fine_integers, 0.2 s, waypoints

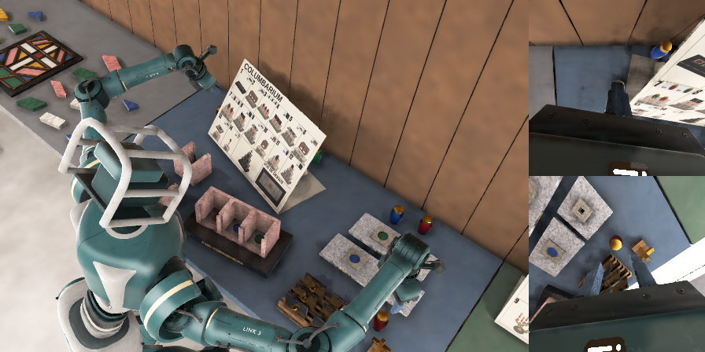R 489 -441 163, 0 0 -100, -26 -97 0, 51. L 539 468 138, 51 0 -86, 1 -100 0, 0. Base. Camera -144 -752 1308, 39 53 -75, 83 -56 4
48875,-44051,16312,31127,-4094,-8,5079,53890,46773,13835,-30255,-83,-8365,0,0,0,0

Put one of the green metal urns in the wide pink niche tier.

48886,-44059,16295,31125,-4094,-9,5079,56356,45105,11241,-30080,538,-9500,0,30,26,-1
